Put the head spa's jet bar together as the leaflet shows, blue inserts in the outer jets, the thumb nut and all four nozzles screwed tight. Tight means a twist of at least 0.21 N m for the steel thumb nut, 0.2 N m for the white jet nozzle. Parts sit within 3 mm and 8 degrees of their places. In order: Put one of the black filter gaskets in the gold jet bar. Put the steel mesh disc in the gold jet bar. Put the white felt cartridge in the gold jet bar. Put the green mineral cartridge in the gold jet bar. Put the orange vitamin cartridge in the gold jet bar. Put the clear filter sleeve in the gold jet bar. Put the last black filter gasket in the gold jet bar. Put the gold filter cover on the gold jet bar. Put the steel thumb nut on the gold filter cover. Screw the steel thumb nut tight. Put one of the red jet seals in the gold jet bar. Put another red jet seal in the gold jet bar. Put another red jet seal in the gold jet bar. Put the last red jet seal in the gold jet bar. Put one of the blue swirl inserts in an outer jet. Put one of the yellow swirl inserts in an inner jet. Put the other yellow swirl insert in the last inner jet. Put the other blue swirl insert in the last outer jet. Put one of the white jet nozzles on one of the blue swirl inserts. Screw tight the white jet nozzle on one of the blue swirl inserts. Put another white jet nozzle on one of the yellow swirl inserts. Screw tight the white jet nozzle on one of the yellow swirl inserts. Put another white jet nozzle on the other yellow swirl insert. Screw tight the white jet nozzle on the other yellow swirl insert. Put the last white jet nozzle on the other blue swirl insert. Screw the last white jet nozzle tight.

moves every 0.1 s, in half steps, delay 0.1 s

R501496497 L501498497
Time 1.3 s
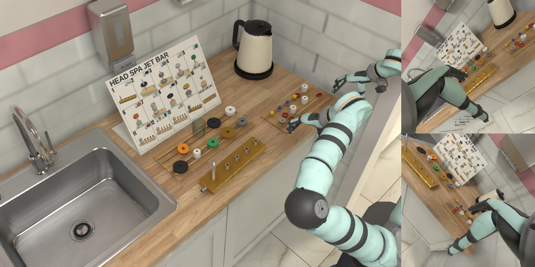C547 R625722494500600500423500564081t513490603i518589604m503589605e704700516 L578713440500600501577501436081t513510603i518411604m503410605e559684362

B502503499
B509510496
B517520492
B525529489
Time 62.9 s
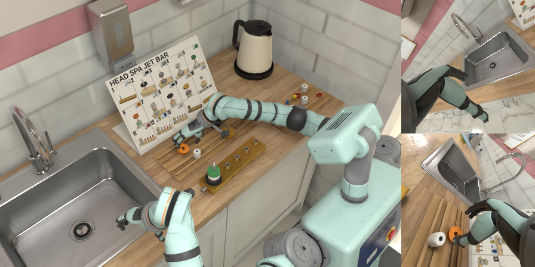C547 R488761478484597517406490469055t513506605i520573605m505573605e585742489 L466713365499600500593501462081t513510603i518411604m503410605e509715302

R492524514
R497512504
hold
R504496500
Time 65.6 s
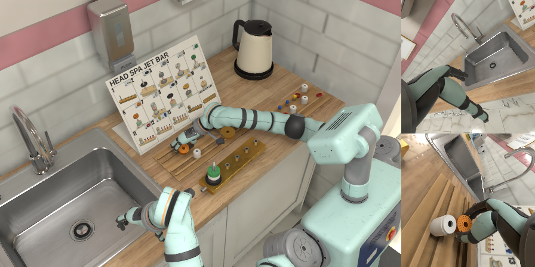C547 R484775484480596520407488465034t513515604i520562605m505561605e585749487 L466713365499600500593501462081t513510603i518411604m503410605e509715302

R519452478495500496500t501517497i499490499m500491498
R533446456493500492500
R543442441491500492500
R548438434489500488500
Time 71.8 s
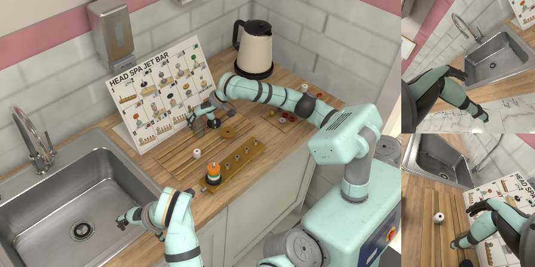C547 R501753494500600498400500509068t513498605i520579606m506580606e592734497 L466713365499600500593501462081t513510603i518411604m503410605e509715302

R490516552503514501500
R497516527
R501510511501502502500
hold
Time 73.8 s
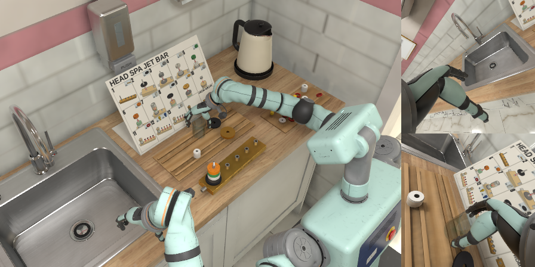C547 R498766505500600499402500518061t513502605i520576606m506575606e592741496 L466713365499600500593501462081t513510603i518411604m503410605e509715302

Rt500510500i500491500m500495500
Rt500503500i500492500m500498500
Ri500503499m500498499
Rt500506499i500502499m500495498
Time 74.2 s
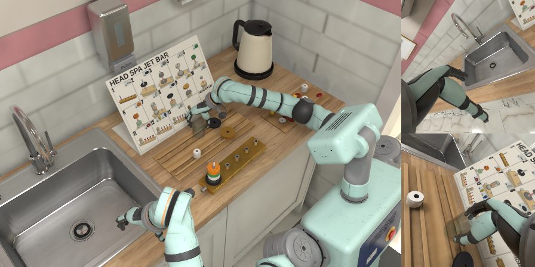C547 R498766505500600499402500518047t513508605i520568606m506569606e592740496 L466713365499600500593501462081t513510603i518411604m503410605e509715302

Rt501510499i499501499m500494498
R504494500t500510499i499498500
R502480499t500510499i500497500m500493499
R504464495t500514499i500494500m500489499
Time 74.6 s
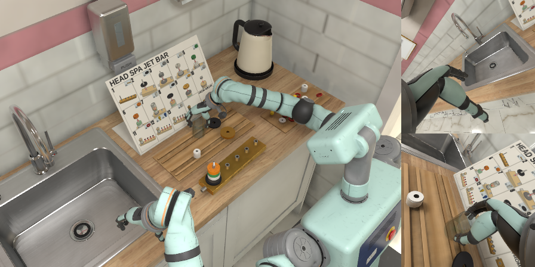C547 R498765505500600499402500518046t513510605i520569605m505568605e592740496 L466713365499600500593501462081t513510603i518411604m503410605e509715302

R512456473500496500500
R520452445500492500500t500514498
R524452424500490500500
R525450410500488500500
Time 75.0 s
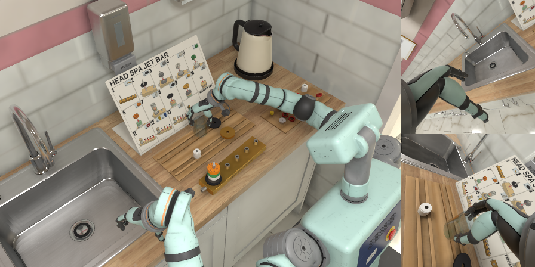C547 R501755494500600500401500513045t513510605i520568605m506568606e593736498 L466713365499600500593501462081t513510603i518411604m503410605e509715302

R523450407500488500500
R521450408499488498500
R521450408497488499500
R522452409497488499500
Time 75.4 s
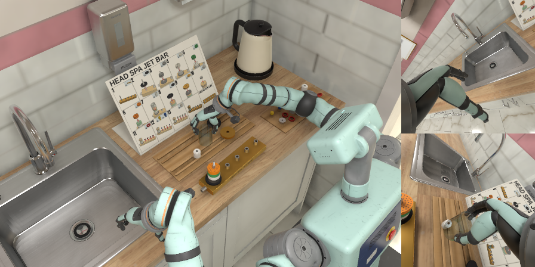C547 R505746476500600500400500505045t513510605i520568605m506568606e593732497 L466713365499600500593501462081t513510603i518411604m503410605e509715302

R522454409499488498500
R522456412500488500500
R521464424498488501500
R518472439497490499500
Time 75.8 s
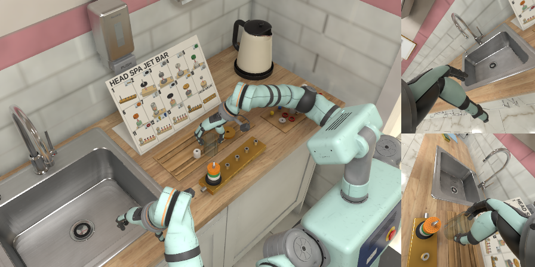C547 R509737457500600500400500496045t513510604i520568605m506567606e590725494 L466713365499600500593501462081t513510603i518411604m503410605e509715302

R512482456499494498500
R508492470500496500500
R507504484
R504512495
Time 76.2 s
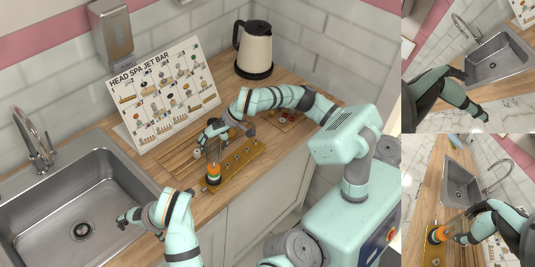C547 R511735448500600500400500492045t513510604i520568605m506567606e588721492 L466713365499600500593501462081t513510603i518411604m503410605e509715302

R503508498
hold
hold
hold
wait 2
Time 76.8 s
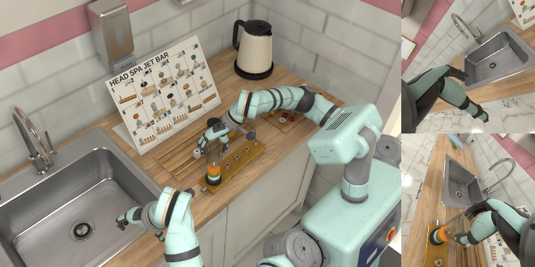C547 R511737448500600500400500492045t513510604i520568605m506567606e588722492 L466713365499600500593501462081t513510603i518411604m503410605e509715302

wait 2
R502510503
R501522506
R503528505
R503532501
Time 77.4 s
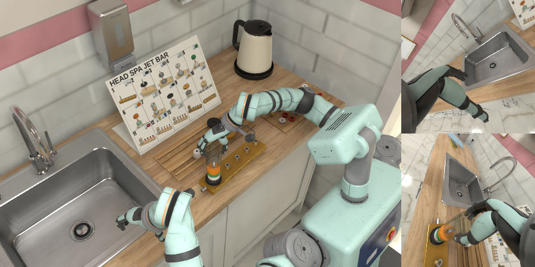C547 R511741449500600500400500492045t513510604i520568605m506567606e588725493 L466713365499600500593501462081t513510603i518411604m503410605e509715302

R503530501
R503530501
R503536501e500536500
R504542500
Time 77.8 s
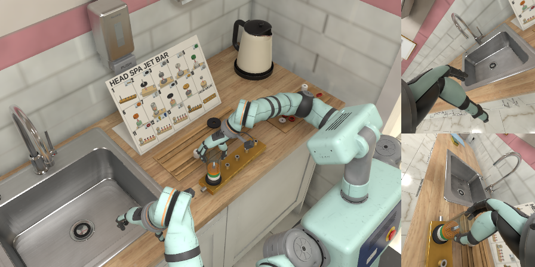C547 R511748449500600500400500492045t513510604i520568605m506567606e588729493 L466713365499600500593501462081t513510603i518411604m503410605e509715302

R504546500
R504550500
R504542500
R504528500
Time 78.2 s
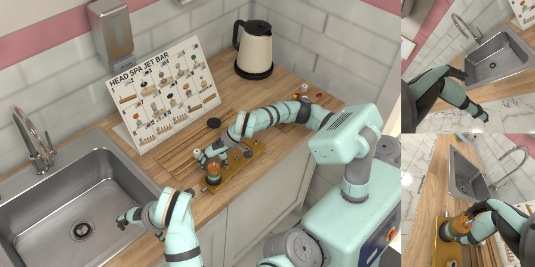C547 R511759449500600499400500492045t513510604i520568605m506567606e589738494 L466713365499600500593501462081t513510603i518411604m503410605e509715302

R504514500
hold
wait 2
R503500501t500507500i500498500m500495499
R503498501t500501500i500501500m500500501
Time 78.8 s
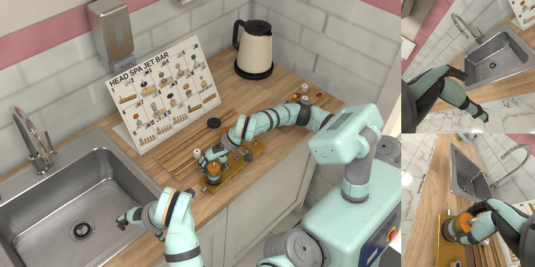C547 R511762449500600500400500492046t513510605i520568605m506568606e590741494 L466713365499600500593501462081t513510603i518411604m503410605e509715302

Rt500499500m500501500
R504498503t500499500i500502500m500502500
Rt500498500i500502500m500502499
Rt500497500i500503500m500503500
Rt500492500i500508500m500509500
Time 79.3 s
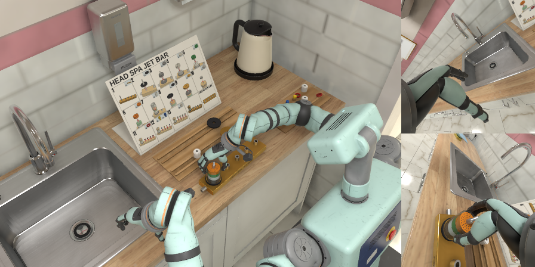C547 R511762449500600500400500492050t513508605i520571605m506570606e590741494 L466713365499600500593501462081t513510603i518411604m503410605e509715302

hold
R502496499m500506499
R502492499
R504472500
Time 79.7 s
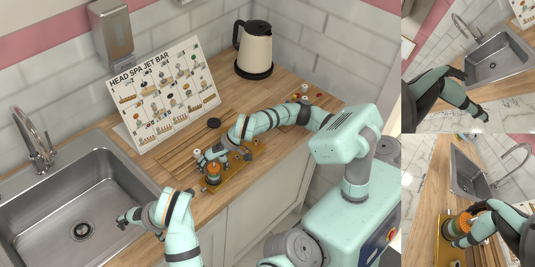C547 R511762449500600500400500492065t513501605i520578605m506578605e590741494 L466713365499600500593501462081t513510603i518411604m503410605e509715302

R506448499
R503430498
R501424502500502500500t500499500i500501500m500501500
R503452530500508500500
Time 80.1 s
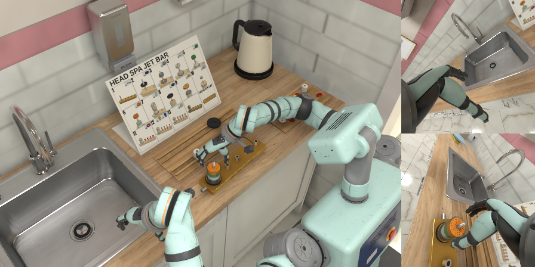C547 R511748449500600500400500492066t513500605i520578605m506579605e589730494 L466713365499600500593501462081t513510603i518411604m503410605e509715302

R504486564500514500500t500498500i500502500m500502500e520504519
R506510588498518501500t500499500
R509524598500520500500
R507530595500520500500
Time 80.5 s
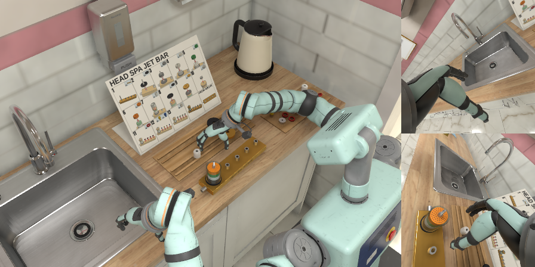C547 R512749464500600499400500503069t513498604i520580605m506580605e593732498 L466713365499600500593501462081t513510603i518411604m503410605e509715302

R506532588500520500500
R508530587503520501500
R508528587503520501500
R506528588500520500500
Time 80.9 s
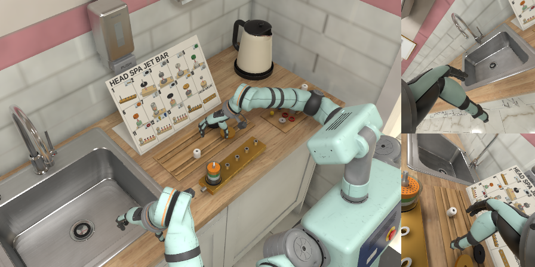C547 R513757487500600499402500520069t513498604i520580605m506581605e602738504 L466713365499600501593501462081t513510603i518411604m503410605e509715302

R506528593500520500500
R506530593501520502500
R507528590503520501500
R507528578502520499500
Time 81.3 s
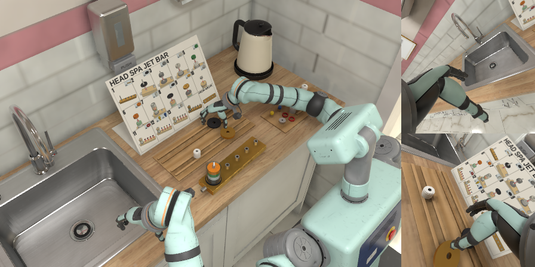C547 R513763505500600499406500533069t513498604i520580605m506581605e605741505 L466713365499600500593501462081t513510603i518411604m503410605e509715302

R505526566500518500500
R503522542501510502500
R502518520
R502508508
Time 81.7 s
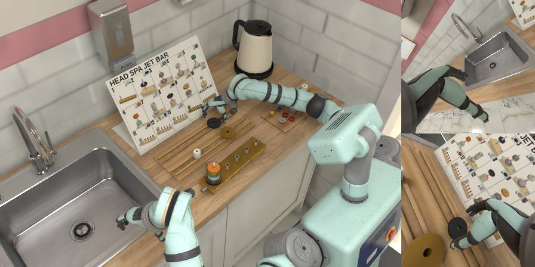C547 R514770518500600499410500543069t513498604i520580605m506581605e607744506 L466713365499600500593501462081t513510603i518411604m503410605e509715302

hold
hold
hold
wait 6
R501510502
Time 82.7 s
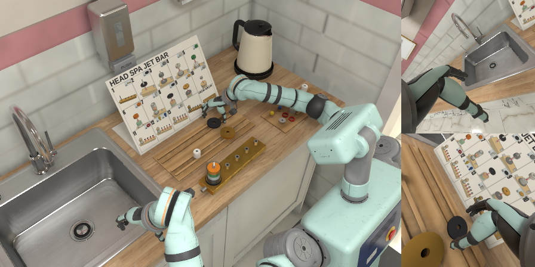C547 R514770518500600499410500543069t513498604i520580605m506581605e607744506 L466713365499600500593501462081t513510603i518411604m503410605e509715302

R499522503
R501524502
R504522500
R504512500
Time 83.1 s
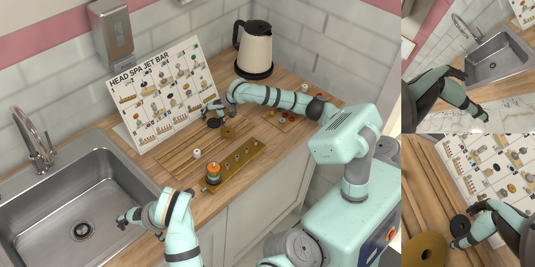C547 R513775518500600499410500543069t513498604i520580605m506581605e607746505 L466713365499600500593501462081t513510603i518411604m503410605e509715302

hold
hold
Rt500503500i500498500m500497500
Rt500508500i500492500m500491500
Rt500512500i500488500m500488500
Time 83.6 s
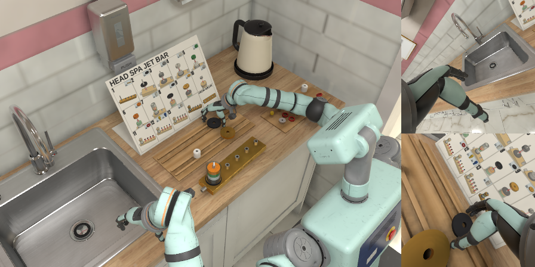C547 R513776518500600499410500543067t513500605i520579605m506579605e607747505 L466713365499600500593501462081t513510603i518411604m503410605e509715302

Rt500503500i500499500m500499500
Rt500507500i499498500m500497500
Rt500503500i500496500m500496500
Rt500502500i500498500m500498500
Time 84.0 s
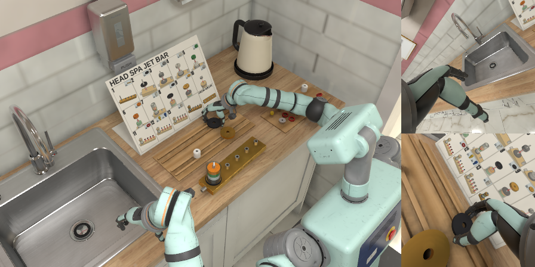C547 R513776519500600499410500543052t513508605i520572606m506572605e607747505 L466713365499600500593501462081t513510603i518411604m503410605e509715302

Rt500505500i500498500m500497500
Rt500506500
Rt500507500i500497500m500497500
Rm500496500
R500498500
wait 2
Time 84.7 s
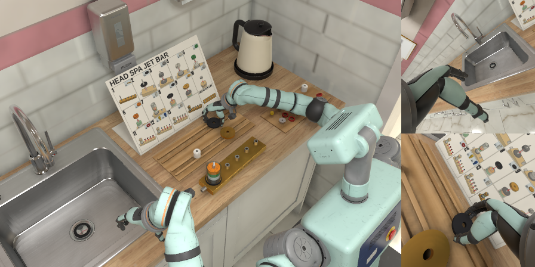C547 R513776519500600499410500543048t513509605i520570606m506570606e607747505 L466713365499600500593501462081t513510603i518411604m503410605e509715302

hold
R503480498t500508499i499496500
R502462492m499496499
R502454467500494500500
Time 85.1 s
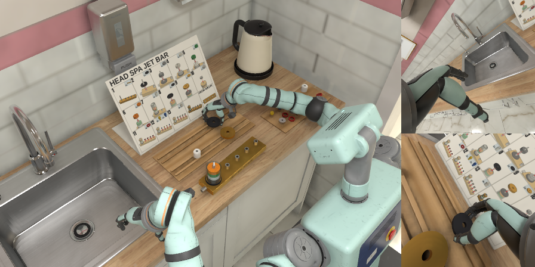C547 R513773518500600499410500543048t513510605i520570606m506570606e606745505 L466713365499600500593501462081t513510603i518411604m503410605e509715302

R501454440500486500500m500495499
R499452420500482500500
R499450409500480500500
R501452403500480500500
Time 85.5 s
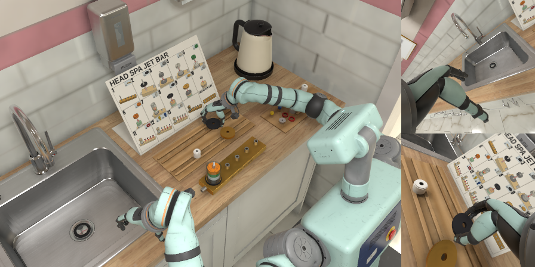C547 R512764504500600500406500533048t513509605i520570606m506570605e605742505 L466713365499600500593501462081t513510603i518411604m503410605e509715302

R502454402499480498500
R502456402499478498500
R503454404498478501500
R502450402498480501500
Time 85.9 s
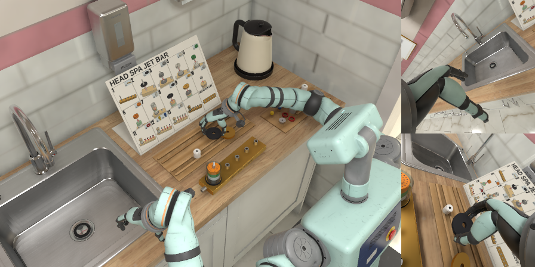C547 R512753480500600500401500515048t513509605i520570606m506570605e600735502 L466713365499600500593501462081t513510603i518411604m503410605e509715302

R501446401499480498500
R498446402499480498500
R497452410498480501500
R498464428498482501500e468486472
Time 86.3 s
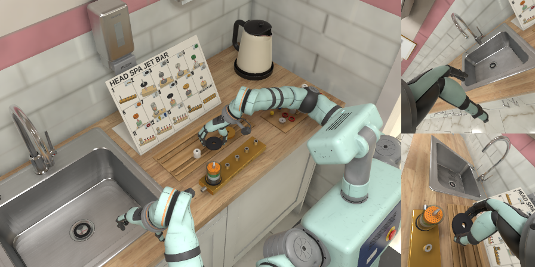C547 R511743459500600500400500500048t513509605i520570606m506570605e592727496 L466713365499600500593501462081t513510603i518411604m503410605e509715302

R502474446498484501500
R503482461498490501500
R503492473500496500500
R505504484500498500500
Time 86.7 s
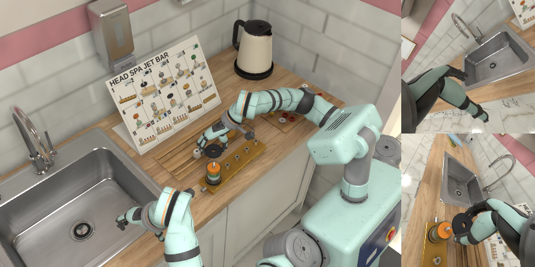C547 R511739450500600499400500493048t513509605i520570606m506570605e588725493 L466713365499600500593501462081t513510603i518411604m503410605e509715302

R504510491
hold
R503500501
hold
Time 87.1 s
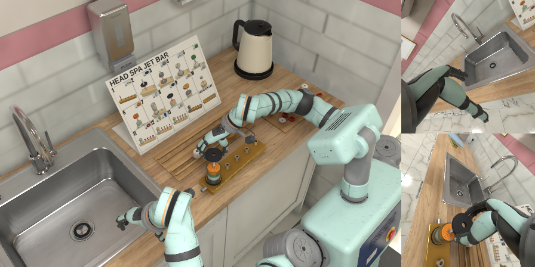C547 R511741448500600499400500492048t513509605i520570606m506570605e588726492 L466713365499600500593501462081t513510603i518411604m503410605e509715302

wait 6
R504514500
R505530502
R504530500
R504526500
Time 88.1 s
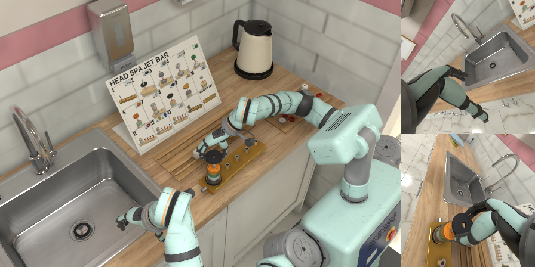C547 R511745448500600499400500492048t513509605i520570606m506570605e588729493 L466713365499600500593501462081t513510603i518411604m503410605e509715302

R506524499
R504522500
R504522500
R504520500
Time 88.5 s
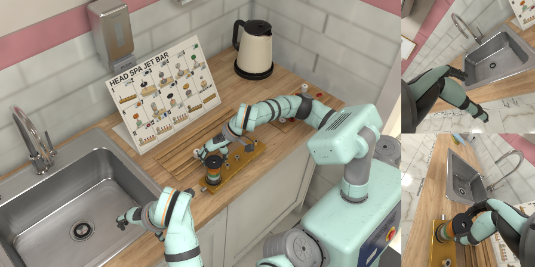C547 R511752448500600499400500492048t513509605i520570606m506570605e589734494 L466713365499600500593501462081t513510603i518411604m503410605e509715302

R504520500
R503518498
R503512498
hold
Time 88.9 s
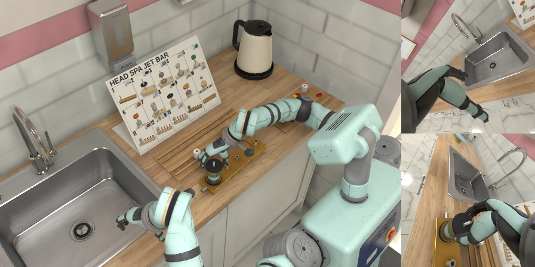C547 R511756448500600499400500492048t513510604i520570606m506570605e589736494 L466713365499600500593501462081t513510603i518411604m503410605e509715302

hold
Rt501504500i500498500m500498500
Rt500499500i500499500m500499500
Ri500501500m500501500
Rt500498500i500502500m500502500
R503496501t500498500i500503500m500502500
Rt500497500i500503500m500503500
Rt500491500i500508500m500508500
Rt500492500i500506500
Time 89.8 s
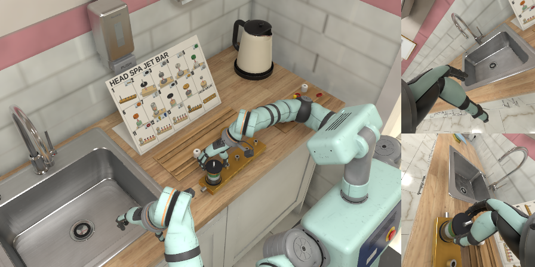C547 R511756448500600499400500492055t513506604i520574606m506573605e589736494 L466713365499600500593501462081t513510603i518411604m503410605e509715302

hold
R504494500
R503472498
R505448502i500501500
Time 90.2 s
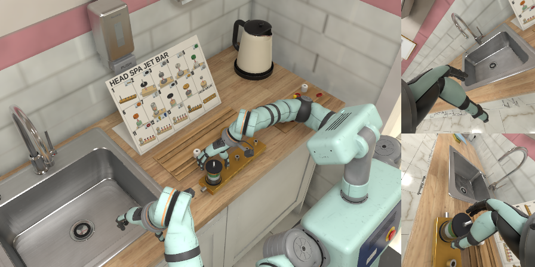C547 R512756448500600499400500492068t512499604i520579606m506580605e589736494 L466713365499600500593501462081t513510603i518411604m503410605e509715302

R509448520500504500500
R513464543500510500500t500498500i500502500m500501500e517486514
R520492569500518500500e531506526
R526520586500524500500m500502500e545520535
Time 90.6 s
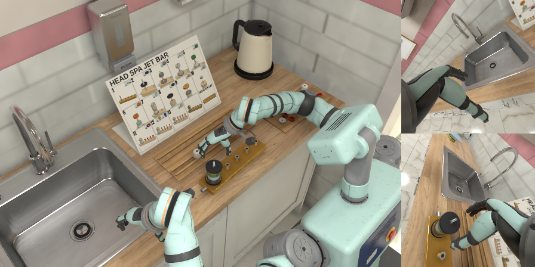C547 R513747455500600499400500497070t512498604i520581606m506580605e591730496 L466713365499600501593501462081t513510603i518411604m503410605e509715302

R526534595500526500500e549528534
R524536596500526500500e547530531
R524536592502524499500
R525534589502524499500
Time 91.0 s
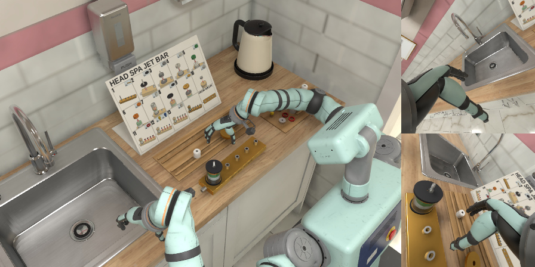C547 R518755476500600498401500517072t512497604i520581606m506582605e602736504 L466713365499600500593501462081t513510603i518411604m503410605e509715302

R528534590501526502500
R529534589501526502500
R527532581502524499500
R523528565502520499500
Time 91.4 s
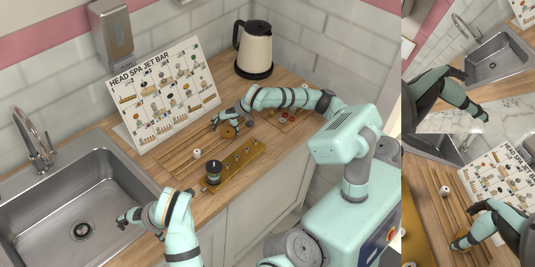C547 R524763496499600499407500536072t512497604i520581606m506582605e613741509 L466713365499600501593501462081t513510603i518411604m503410605e509715302

R515526542500512500500
R507520524
R503510510
hold
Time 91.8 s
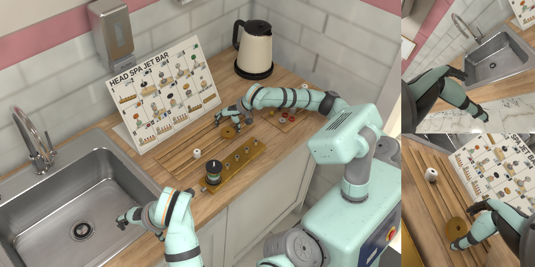C547 R526769504500600499409500542072t512497604i520581606m506582605e617744510 L466713365499600500593501462081t513510603i518411604m503410605e509715302

hold
hold
R503498501
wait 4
R504512500
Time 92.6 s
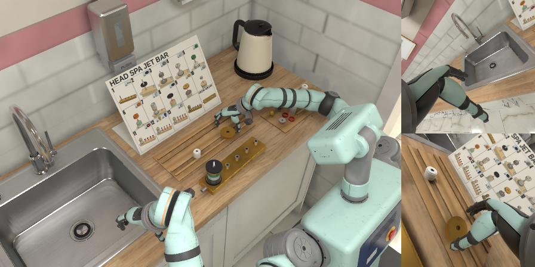C547 R526769505500600499409500542072t512497604i520581606m506582605e618745510 L466713365499600500593501462081t513510603i518411604m503410605e509715302

R504528500
R502530499
R502524499t500503500i500499500m500497500
R503514501t500508500i500493500m500492500
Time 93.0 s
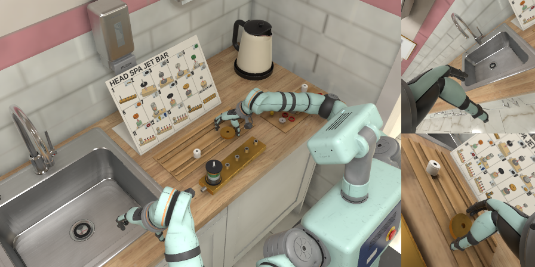C547 R526775504500600499409500542072t512497604i520581606m506582605e618748510 L466713365499600500593501462081t513510603i518411604m503410605e509715302

Rt500512500i500490500m500488500
Rt500511500i500490500m500489500
R503498498t500504500i500496500m500495500
Rt500499500i500497500m499500500
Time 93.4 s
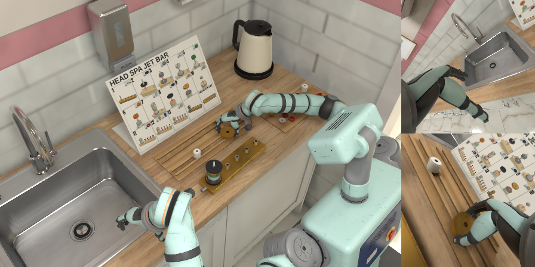C547 R526776505500600499409500542051t513507605i520571606m506571605e618749509 L466713365499600500593501462081t513510603i518411604m503410605e509715302

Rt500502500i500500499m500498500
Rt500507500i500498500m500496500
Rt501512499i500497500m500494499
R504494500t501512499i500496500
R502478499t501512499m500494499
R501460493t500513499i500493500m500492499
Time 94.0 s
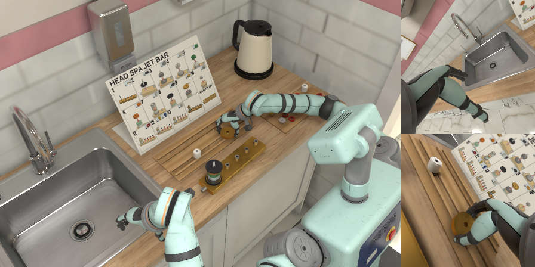C547 R526776504500600499409500542049t513509604i520571605m506571605e618748510 L466713365499600500593501462081t513510603i518411604m503410605e509715302

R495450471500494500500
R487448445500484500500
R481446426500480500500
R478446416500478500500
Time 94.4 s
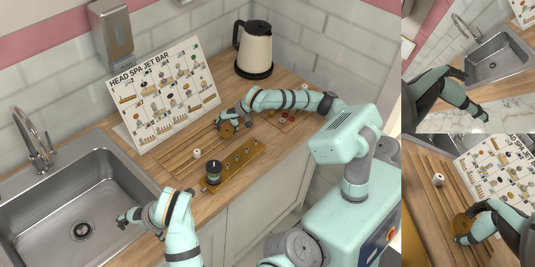C547 R524767498500600499407500537049t513509605i520570606m506570606e615743509 L466713365499600500593501462081t513510603i518411604m503410605e509715302

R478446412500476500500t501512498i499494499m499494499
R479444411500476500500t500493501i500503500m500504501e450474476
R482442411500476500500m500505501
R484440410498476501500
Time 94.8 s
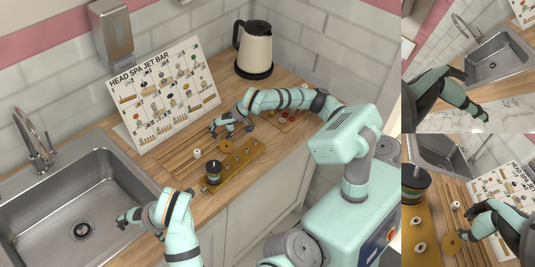C547 R518754476500600500402500518034t513518604i520565605m505565605e602734503 L466713365499600500593501462081t513510603i518411604m503410605e509715302

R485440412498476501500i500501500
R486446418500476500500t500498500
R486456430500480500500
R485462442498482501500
